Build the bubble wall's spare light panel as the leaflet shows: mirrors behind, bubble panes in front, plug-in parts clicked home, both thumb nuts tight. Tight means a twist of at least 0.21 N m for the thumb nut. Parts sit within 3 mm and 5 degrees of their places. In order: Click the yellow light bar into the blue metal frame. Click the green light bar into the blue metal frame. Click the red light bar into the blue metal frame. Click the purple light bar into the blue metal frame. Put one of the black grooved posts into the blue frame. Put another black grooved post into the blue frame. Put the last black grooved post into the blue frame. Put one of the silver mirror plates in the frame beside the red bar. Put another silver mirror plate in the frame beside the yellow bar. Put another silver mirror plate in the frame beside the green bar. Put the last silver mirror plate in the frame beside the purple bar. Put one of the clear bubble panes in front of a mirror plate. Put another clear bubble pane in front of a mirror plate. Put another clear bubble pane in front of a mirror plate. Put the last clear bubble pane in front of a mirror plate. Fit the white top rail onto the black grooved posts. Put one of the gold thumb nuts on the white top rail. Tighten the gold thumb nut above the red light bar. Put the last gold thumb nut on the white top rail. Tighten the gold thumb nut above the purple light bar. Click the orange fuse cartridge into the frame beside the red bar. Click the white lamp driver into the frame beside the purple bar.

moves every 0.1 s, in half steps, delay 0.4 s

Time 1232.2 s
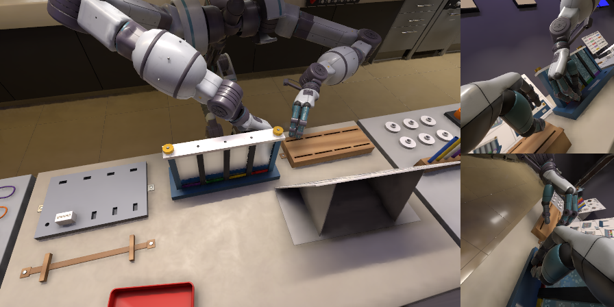C551 R524658384499598482597506523004t522545652i530567653m505572654e405555418 L560647397479573435522568570031t521468653i530417655m506416655e662631529

R498520500
Rt503525491i499486494m501491497
R500520500
hold
hold
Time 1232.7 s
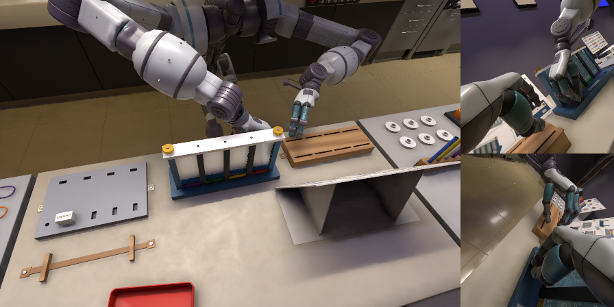C551 R524659384499598482597505523003t521545652i530566653m505572654e405554418 L560647397479573435522568570031t521468653i530417655m506416655e662631529

hold
R500514498t502519493i500490496m501492497
R498506498t502515495i500493497m501494498
R500502500t501512496i500495498m501495498
R500498500t501510498i500496499m501495499
R500494500t501508498i500497499m501496499
R502492500t500507498i499497499
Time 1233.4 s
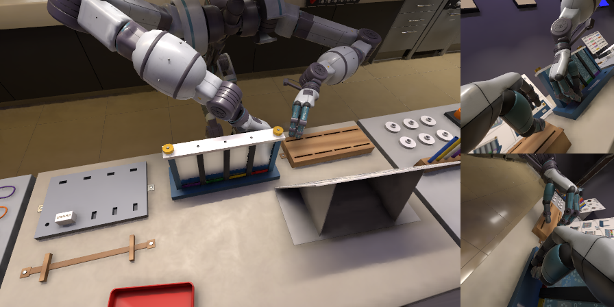C551 R524659384499598482597505523004t522545652i530566653m505572654e405554418 L560647397479573435522568570031t521468653i530417655m506416655e662631529

R502490500t500506498i499497499
R500490502t500505498i499498499
R500490502m500496498
Rt500505499
hold
